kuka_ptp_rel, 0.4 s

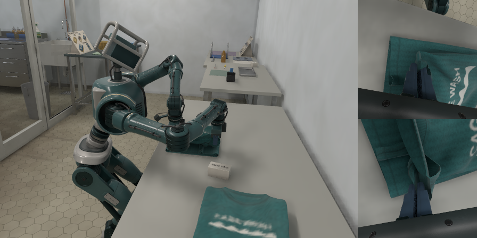R joints 85 40 -78 94 93 -85 -115, 502 -133 857, 5 26 -96, 19 95 26, 3. L joints 123 -16 -110 92 122 -79 83, 310 -94 857, 6 25 -97, 19 95 26, 4. Torso joints 252. Base. Camera 233 -1365 1468, 7 93 -37, 100 -6 3

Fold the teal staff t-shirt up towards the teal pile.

R: PTP_REL {A1 -1.45, A2 0.85, A3 -0.14, A4 0.43, A5 -0.60, A6 1.34, A7 -0.71}
R: GRIP(0.0)
L: PTP_REL {A1 -1.20, A2 -1.27, A3 -0.95, A4 -0.71, A5 -0.71, A6 0.57, A7 0.45}
L: GRIP(0.0)
